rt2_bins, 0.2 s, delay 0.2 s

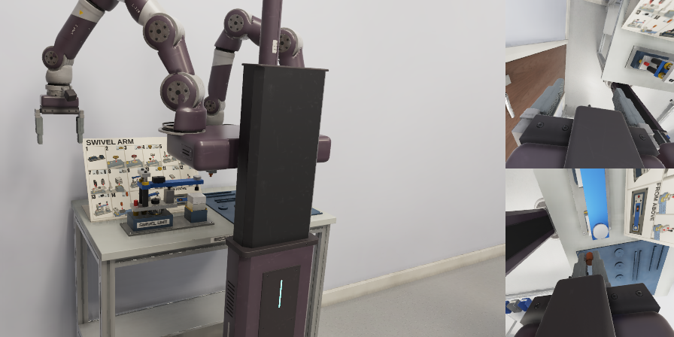R 271 -9 192, 0 -1 -100, 100 -1 0, 13. L 268 475 312, 0 1 -100, 0 -100 -1, 94. Base. Camera -1060 650 551, 83 -52 -23, -51 -86 7

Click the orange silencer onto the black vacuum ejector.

0 135 166 133 128 128 128 237 128 128 128 128 128 128 0 128 128 128
